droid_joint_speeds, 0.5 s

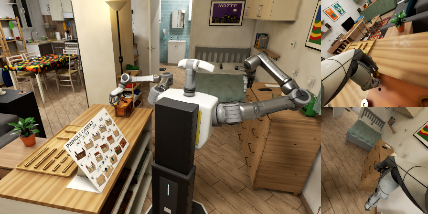R joints 75 71 -31 112 -102 102 -128, 547 -238 327, 0 0 -100, 100 0 0, 104, tips 9 -10 133, 25 112 135, 7 113 135, -11 113 131. L joints 87 30 113 99 -118 -59 54, 223 711 121, 1 1 -100, 92 -40 0, 27, tips 15 -30 134, 25 -72 136, 6 -72 136, -11 -44 71. Torso joints 700. Base. Camera -930 -368 808, 79 44 -42, 49 -87 0

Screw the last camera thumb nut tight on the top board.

[-0.02, 0.00, 0.00, 0.01, -0.01, -0.02, 0.00, 0.00, 0.000, 0.000, 0.000, 0.000, 0.000, 0.000, 0.000, 0.000, 0.000, 0.000, 0.000, 0.000, -0.19, 0.24, 0.00, -0.49, -0.16, -0.85, 1.17, 0.74, 0.000, 0.000, 0.000, 0.000, 0.000, 0.000, 0.000, 0.000, 0.000, 0.000, 0.000, 0.000, 0.010, 0.000, 0.000, 0.000]
